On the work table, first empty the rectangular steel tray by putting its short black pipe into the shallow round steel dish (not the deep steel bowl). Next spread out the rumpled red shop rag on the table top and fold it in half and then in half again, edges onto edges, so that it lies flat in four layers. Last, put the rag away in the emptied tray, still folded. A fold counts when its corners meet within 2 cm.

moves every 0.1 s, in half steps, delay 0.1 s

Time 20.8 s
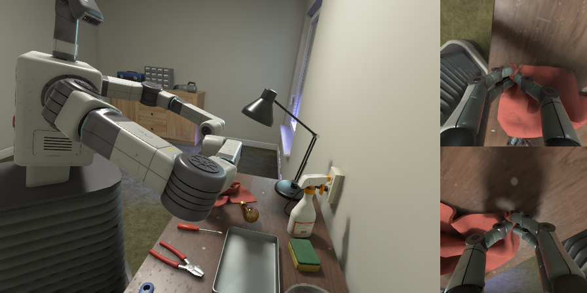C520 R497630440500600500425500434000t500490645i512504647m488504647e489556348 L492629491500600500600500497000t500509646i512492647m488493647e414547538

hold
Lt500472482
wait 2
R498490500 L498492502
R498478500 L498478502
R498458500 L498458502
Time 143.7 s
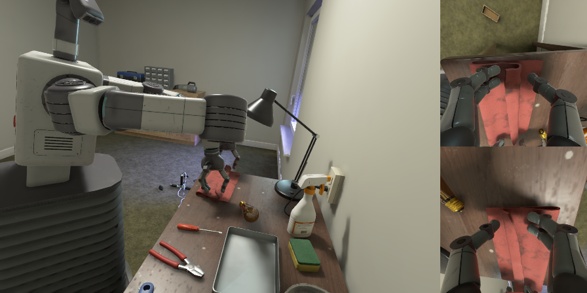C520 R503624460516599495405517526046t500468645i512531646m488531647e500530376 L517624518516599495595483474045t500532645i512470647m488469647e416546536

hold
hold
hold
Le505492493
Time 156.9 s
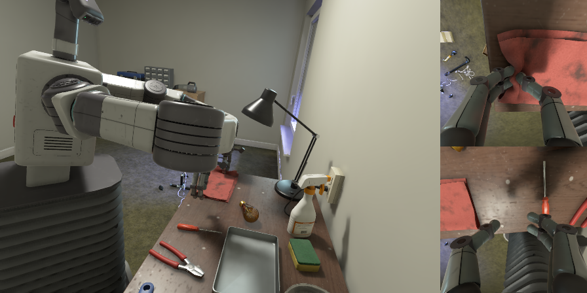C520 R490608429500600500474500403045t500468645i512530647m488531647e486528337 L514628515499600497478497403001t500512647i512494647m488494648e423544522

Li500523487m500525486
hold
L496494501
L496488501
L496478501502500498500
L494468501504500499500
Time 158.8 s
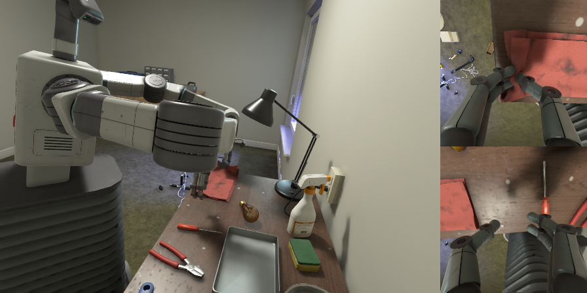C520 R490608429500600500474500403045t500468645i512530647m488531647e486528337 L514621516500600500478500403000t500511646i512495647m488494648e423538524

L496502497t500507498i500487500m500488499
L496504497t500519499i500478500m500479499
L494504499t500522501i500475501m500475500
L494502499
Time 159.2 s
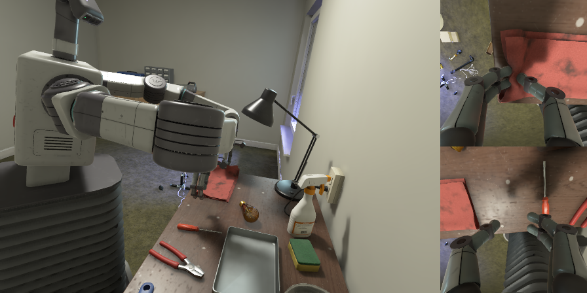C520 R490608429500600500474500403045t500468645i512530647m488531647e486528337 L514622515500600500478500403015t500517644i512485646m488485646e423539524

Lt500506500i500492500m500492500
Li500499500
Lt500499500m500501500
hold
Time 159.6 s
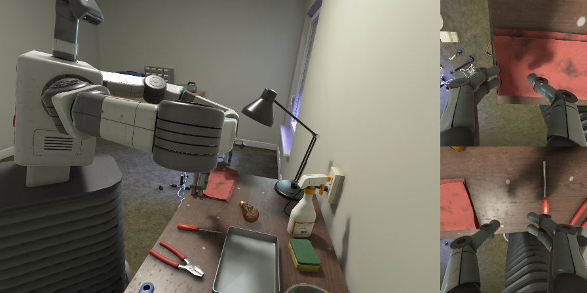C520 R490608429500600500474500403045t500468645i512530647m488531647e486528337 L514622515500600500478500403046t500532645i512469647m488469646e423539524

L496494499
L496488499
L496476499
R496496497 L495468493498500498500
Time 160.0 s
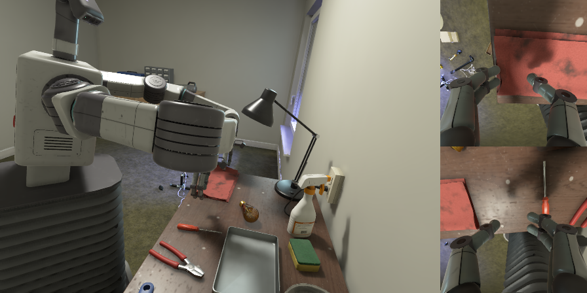C520 R490608429500600500474500403045t500468645i512530647m488531647e486528337 L514620515500600500478500403045t500532646i512470647m488469646e423538524

R491494492 L491470472499500494500
R486492487 L487476447497500491500
R481490480 L484486418498500487500
R478488476 L484494402496498485500
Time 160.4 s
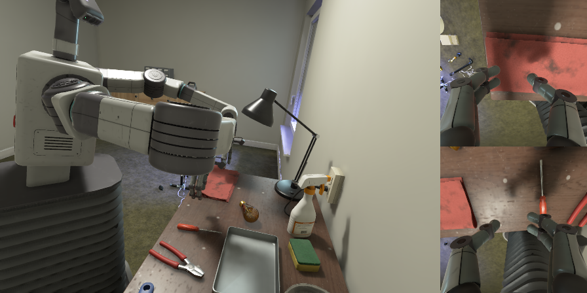C520 R488607426501600500474500403045t500468645i512530647m488531647e484529334 L513616504506600499478500403045t500532646i512470647m488469646e421531528

R478488476 L482496393496498489500
R479488478 L482498393497500493500
R479488480 L480502393
R479488482 L480504395500500502500e522498443
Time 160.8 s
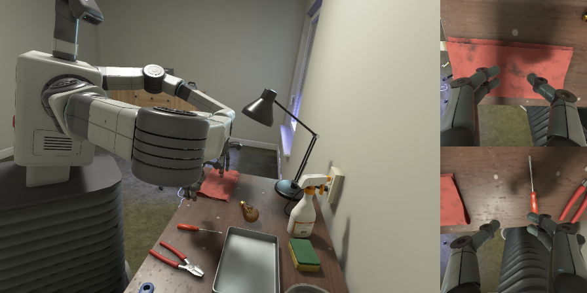C520 R485606422501600500474500403045t500468645i512530647m488531647e481530330 L510616485511599498478500402045t500532646i512470647m488469646e422527525

R480488484 L479502397501500504500e521504437
R482488487 L480502405501500506500e518522442
R485490491 L484502430501500506500e514528456
R489494494 L489502456
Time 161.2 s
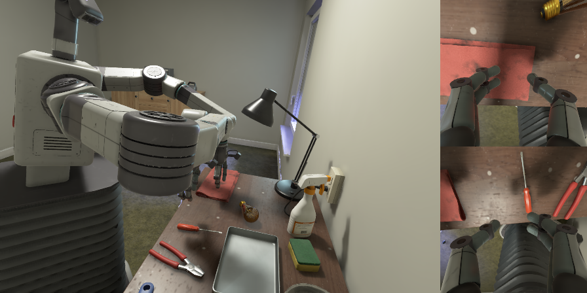C520 R481604418501600500474500403045t500468645i512530647m488531647e477531326 L506618463507600499478500402045t500532646i512470647m488469646e427529512

L494498479
hold
hold
hold
R504504511500512500500t500505500i500496500m500495500 L497496520t500495500i500505500m500505500
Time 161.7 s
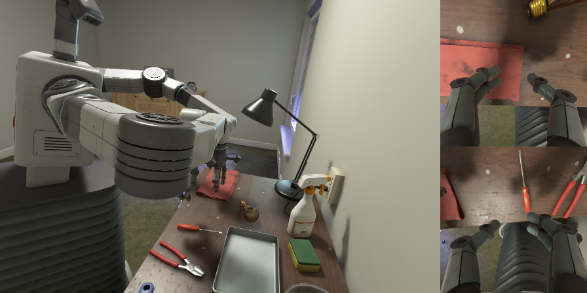C520 R480603418500600500474500403045t500468645i512530647m488531647e477531325 L506618460507600499478500402045t500532646i512470647m488469646e427529511

R512510522500524500500t500507499i500495499m500494499 L495494542500500498500
R522518536500540500500t500502500i500498500m500498500e536484541 L494490568499500496500t500495500i500505500m500505500
R529524546500552500500t500505499i500496499m500496499 L494490584499500496500t500499500i500501500m500501500
R532526550500556500500t500513496i500490498m500490498 L494488594499500496500t500493498i500505499m500505499
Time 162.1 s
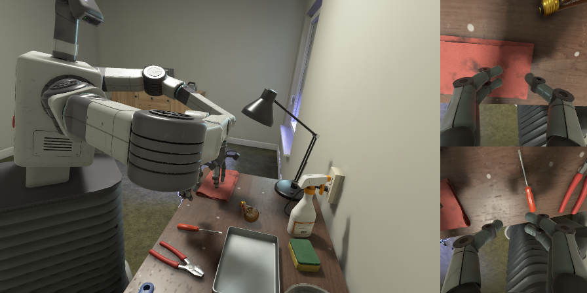C520 R483606422500600500459500409036t500473645i512527646m488527646e481530330 L505617467508600498478500402036t500527646i512474647m488474646e425528517

R532528550500558500500t500502500i500499500m500498500 L492490594499500496500t500498500i500502500m500502500
R534528549500558498500t500496501i500502501m500502501 L492488594499500496500t500495499i500504499m500504499
R534526549500558498500 L493490590499500496500t500489497i500509498m500509498
R534524549500558498500e530498560 L495490574499500496500t500501501i500500501m500500501
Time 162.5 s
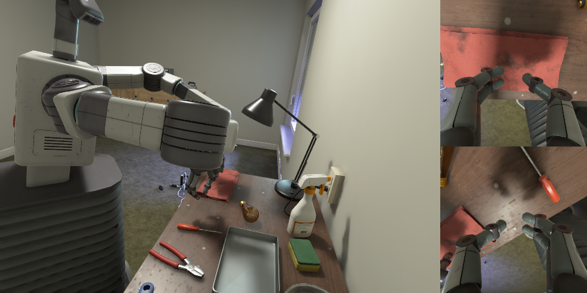C520 R492613434500600499422500437031t500476645i512524646m488524646e491529345 L504615489512599497478500402027t500522645i512478646m488477646e418525534

R536524551502558500500e528498562 L494490560i500498501m500498501
R539522553502558500500 L494492544
R539522553500558498500 L496494534
R539520553500558498500 L497494530t500501500
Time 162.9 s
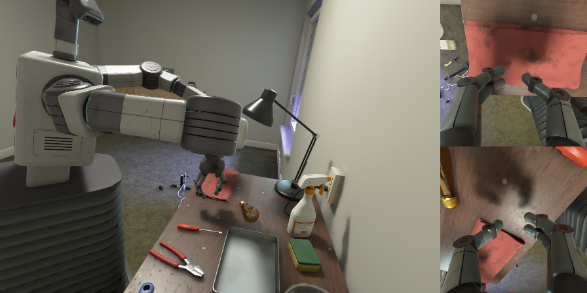C520 R500619445500600500403499474035t500473645i512525646m488525647e496529358 L504614501513599497478500402028t500523646i512478647m488478646e414525539

R540520552500556498500 L495494530
R540520550500552500500 L496494526
R537520543502544500500 L496494522
R528520527502528500500 L496494513
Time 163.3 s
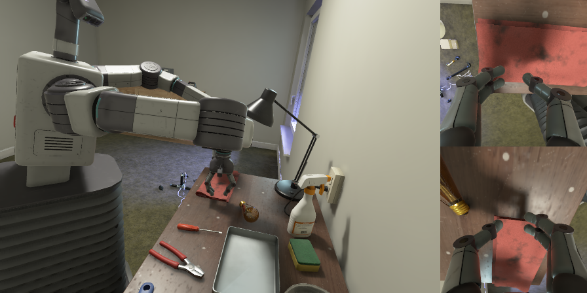C520 R509624455499600499401500513035t500473645i512526646m488525647e499532369 L504614506513599497478500402029t500524646i512478647m488477646e413525542

R518520515502514502500 L497496506
R507516505
R502510500
hold
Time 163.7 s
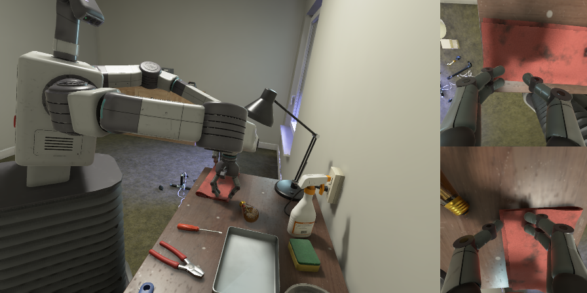C520 R513628458498600500403498523035t500473645i512526646m488525647e500534372 L504613508513599497478500402029t500524646i512478647m488477646e412525542

hold
hold
Rm500501500
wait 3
R498498500502500502500i500501500
R498500500501500506500
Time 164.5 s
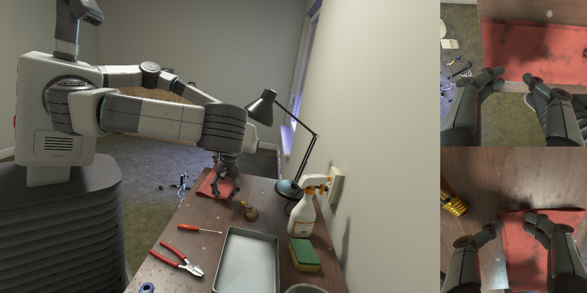C520 R513629458498600500403498523035t500473645i512526646m488526647e500534372 L504614508513599497478500402029t500524646i512478647m488477646e412525542

hold
L498498500
hold
hold
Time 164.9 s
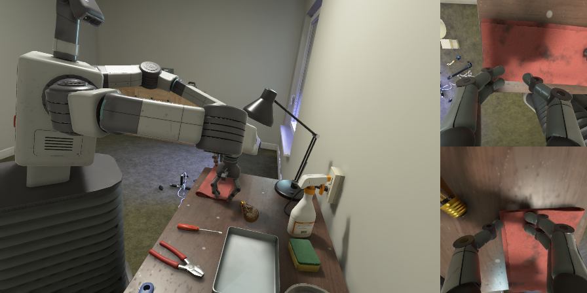C520 R513629458495600501403495523035t500473645i512526646m488526646e499535372 L504614508513599497478500402029t500524646i512478647m488477646e412525542

Ri500500501
Rt500504500i500496500m500496500
R496496501m500495500
R491496503500500498500t500504500i500495500
R489494502499500494500t500504500i500495500m500495500
R489494502497500491500t500504500i500495500m500495500
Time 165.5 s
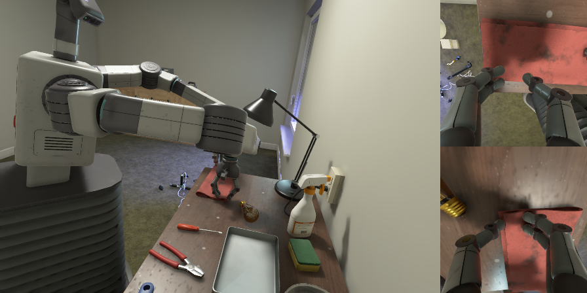C520 R512629458495600501403495523028t500477645i512523646m488522647e499535372 L504614508513599497478500402029t500524646i512478647m488477646e412525542

R489494502497500491500t500504500i500495500m500495500
R489494502497500491500t500504500i500495500m500495500e502488514
R491494503499500492500t500504500i500495500m500495500
R491494503499500494500t500504500i500495500m500495500
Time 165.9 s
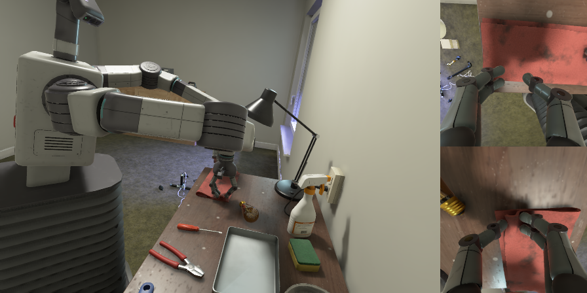C520 R510628459501600499403501523018t500482645i512517647m488517647e500533373 L504614508513599497478500402029t500524646i512478647m488477646e412525542

R490498500499500496500t500504500i500495500m500495500
R490498500t500504500i500495500m500495500
R491498503t500504500i500495500m500495500
R491496503t500504500i500495500m500495500
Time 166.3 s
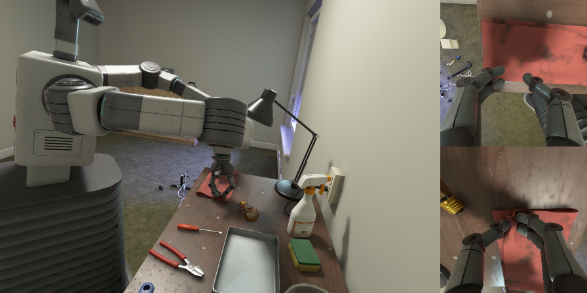C520 R509628459505600499403505522008t500486645i512512647m488511647e500532373 L504614508513599497478500402029t500524646i512478647m488477646e412525542

R491496503t500504500i500495500m500495500
Rt500505500i500494500m500494500
R496498501t500505500i500494499m500494499
R496498499t500501500i500493499m500493499
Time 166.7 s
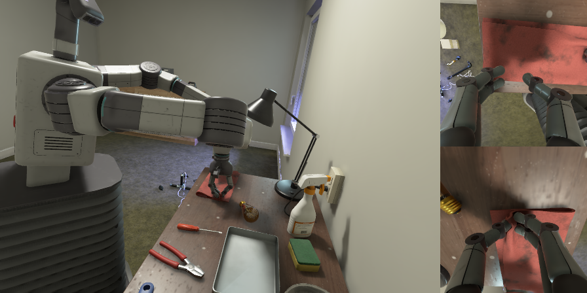C520 R508628459505600499403505522002t500489646i512508648m488508648e500532374 L504614508513599497478500402029t500524646i512478647m488477646e412525542

Rt500510496i500491496m500491496
Rt500521489i500482491m500482491
Rt500531481i500475486m500475486
Rt500531481i500475486m500475486
Rt500530482i500476486m500476486
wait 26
R498494500 L505498507502500500500
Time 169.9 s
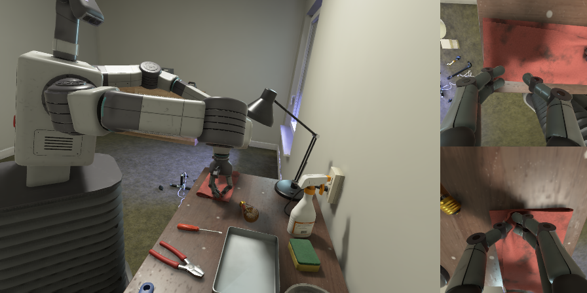C520 R508628459505600499403505522000t500491646i512505647m488505647e500532374 L504614508513599497478500402029t500524646i512478647m488477646e412525542

R498490500 L512502512502500502500
R498484500499500504500 L523506520501500506500
R498480498501500506500 L528508525503500509500
R498480498 L530508525503500509500
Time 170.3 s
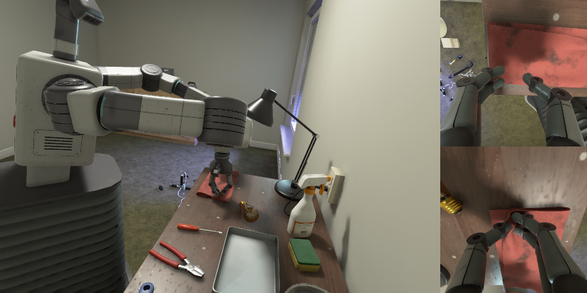C520 R508626459502600499403502522000t500491646i512505647m488505647e500531373 L509615512509600498478500402029t500524646i512478647m488477646e416529537

R497482495501500504500 L528506525503500509500
R497484495 L521504522503500509500
R499488494 L513502517503500509500
R499492494 L508502512501500506500
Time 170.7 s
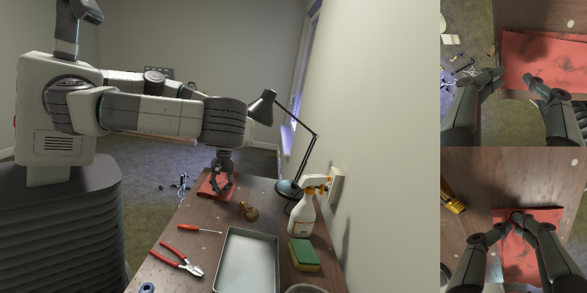C520 R508623458500600500403500522000t500491646i512505647m488505647e499531371 L513617516503600499478500402029t500524646i512478647m488477646e420534531

R499494496 L505500509501500504500
hold
hold
hold
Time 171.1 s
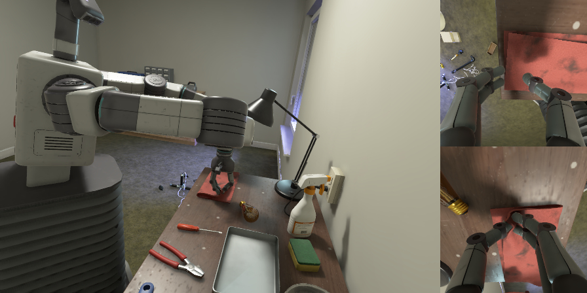C520 R508623457500600500403500522000t500491646i512505647m488505647e499530370 L515617517500600500478500402029t500524646i512478647m488477646e422538525

hold
hold
hold
L494496501
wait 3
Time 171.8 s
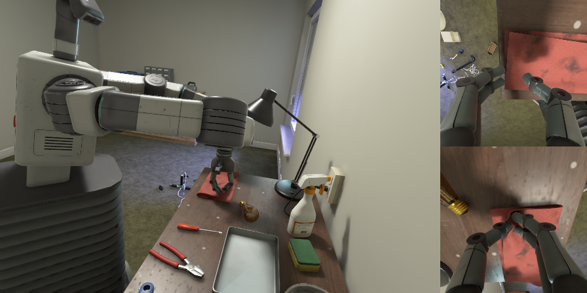C520 R508623457500600500403500522000t500491646i512505647m488505647e499530370 L515617517500600500478500402029t500524646i512478647m488477646e422537526

hold
hold
hold
R498496500
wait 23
Rt500529483i500477487m500477487
Rt500518489i500488492m500487492
Rt500496497i500509498m500509498
Rt500480500i500523500m500523500
Rt500476501i500525500m500525500
Rt500480502i500520501m500521501
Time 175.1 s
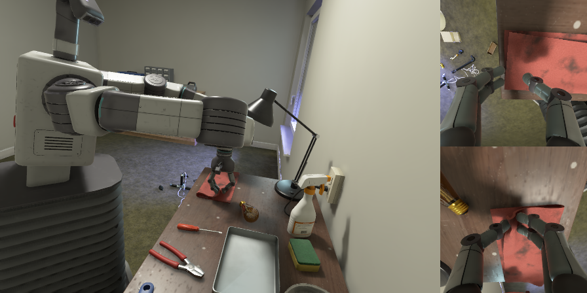C520 R508623457500600499403500522029t500476645i512522647m488522647e499530370 L515617517500600500478500402029t500524646i512478647m488477646e422537526

Rt500492501i500509500m500509500
Ri500502500
Rt500501500
Rm500499500
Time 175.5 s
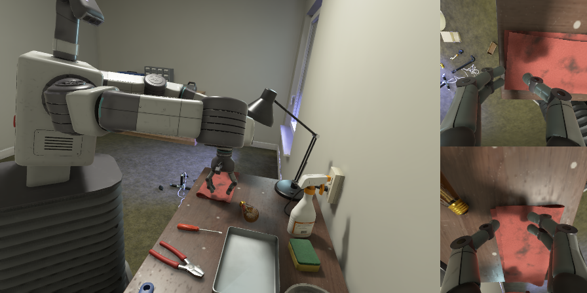C520 R508623457500600499403500522045t500468646i512531647m488531647e499530370 L515617517500600500478500402029t500524646i512478647m488477646e422537526

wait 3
R500498500
hold
R500496502
R500492502
R500484500500498500500
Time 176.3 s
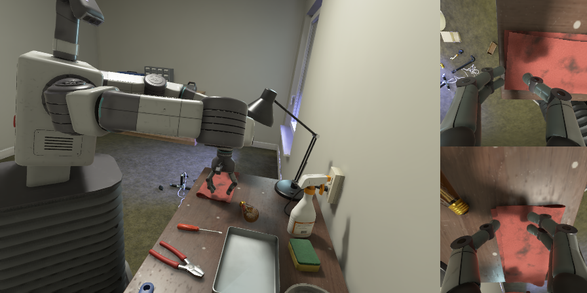C520 R508623457500600499403500522045t500468646i512531647m488530647e499531370 L515617517500600500478500402029t500524646i512478647m488477646e422537526

R499478496500494500500
R490474486500480500500
R480474476500466500500
R469478466500454500500
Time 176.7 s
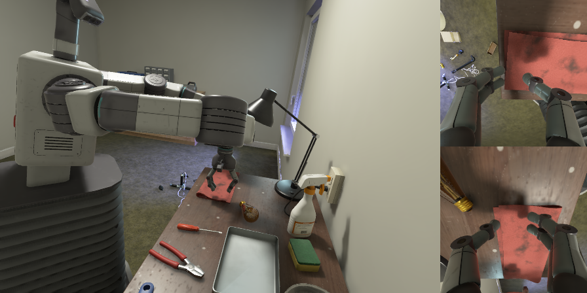C520 R508619456500600500401500516045t500468646i512531647m488530647e499529368 L515617517500600500478500402029t500524646i512478647m488477646e422537526

R464482461500444500500
R462484459500438500500e488492461
R466484460498438500500
R472484465498438500500
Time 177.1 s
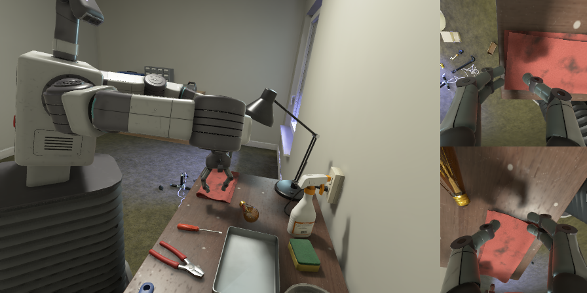C520 R502616449500600500402500478045t500468646i512531647m488530647e496528359 L515617517500600500478500402029t500524646i512478647m488477646e422537525

R475488467500436500500
R481488470500436500500
R484488473500438500500
R486488475500438500500e490496476
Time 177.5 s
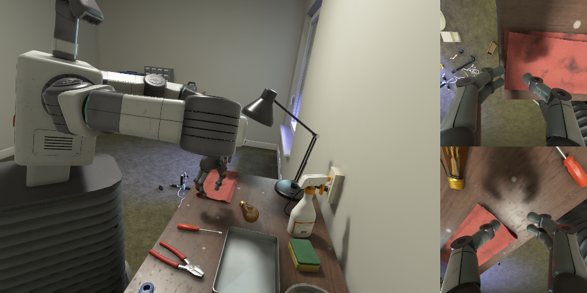C520 R497613441501600500426501433045t500468646i512531647m488530647e493528350 L515617517500600500478500402029t500524646i512478647m488477646e422538525

R486488473500438500500
R486488475498442500500
R488488476498444500500
R491490482500458500500
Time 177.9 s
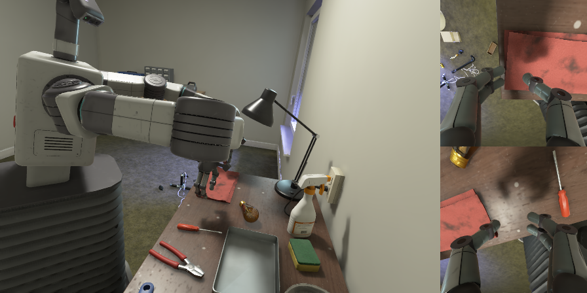C520 R495612436501600500457500410045t500468646i512531647m488530647e491528345 L515617517500600500478500402029t500524646i512478647m488477646e422538526

R494494489500472500500
R495496495
hold
R498496500500500500500
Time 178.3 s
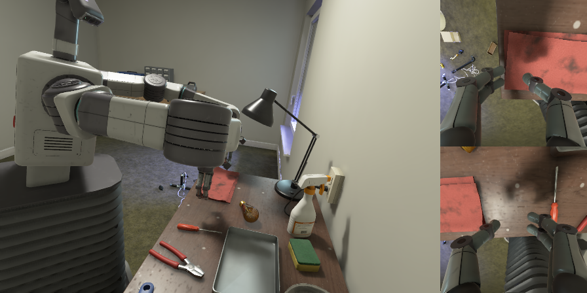C520 R494611433500600500478500402045t500468646i512531647m488530647e489528342 L515617517500600500478500402029t500524646i512478647m488477646e422538526

hold
hold
R501502506500512500500t500503500i500497500m500497500 L498498487498500498500
R506506513500526500500t500504499 L501498472495500493500
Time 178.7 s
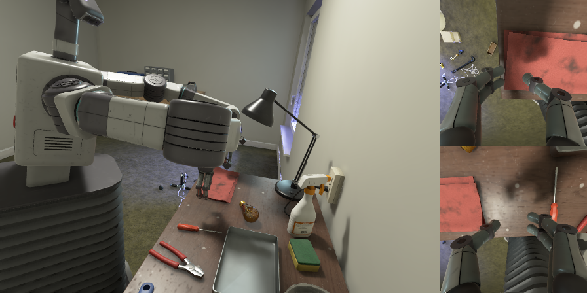C520 R494611433500600500478500403045t500468646i512531647m488530647e489528342 L515617517500600500478500402029t500524646i512478647m488477646e422538526

R511510520500542500500t500513497i500490498m500490498e515494529 L504500456492500488500
R516512525500552500500t500501500i500499500m500499500 L505500446491500484500
R518514527500558500500t500509498i500493498m500493498 L506500440489500484500
R518516527500560500500t500496501i500502501m500502501 L508500441489500484500
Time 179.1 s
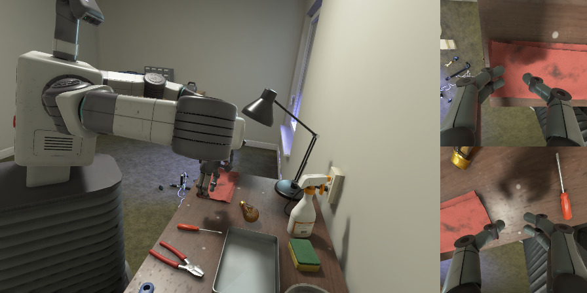C520 R497614437500600500448500414032t500476644i512525646m488525646e491527347 L516618507509599494478496403029t500524646i512478647m488477646e421536528

R518516527500560498500t500497501 L509500439489500484500
R518514527500558498500 L508500441489500484500e500502498
R520514528500560500500 L509502447489500484500
R520514528500560500500 L512504455489500484500
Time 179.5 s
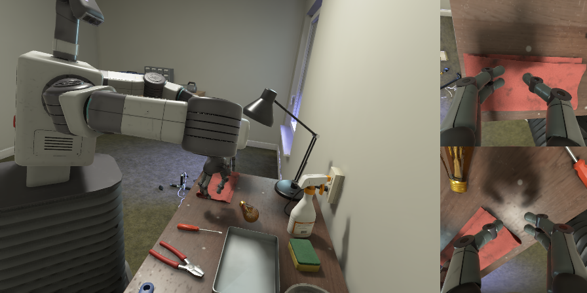C520 R502618444500600500414500449035t500473645i512526647m488526647e495529355 L520619493521597486477491403029t500524646i512478647m488477646e421536529

R523516530500560500500 L513508462488500486500
R523514532500560500500e513504543 L516508468490500488500
R522512534500560498500e513502545 L515508472492500488500
R523512532500556498500e511506542 L513508472492500486500
